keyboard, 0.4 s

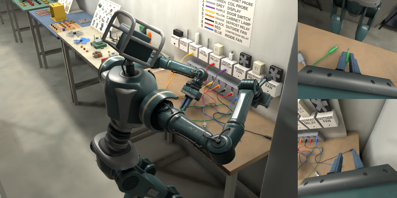R 472 772 1175, 51 71 49, 70 0 -72, 30. L 150 969 1459, -51 78 -37, -60 0 80, 12. Base. Camera 1021, -2 53 85, 100 4 0

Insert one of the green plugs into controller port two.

L> a4 r18 w4 q2 x12
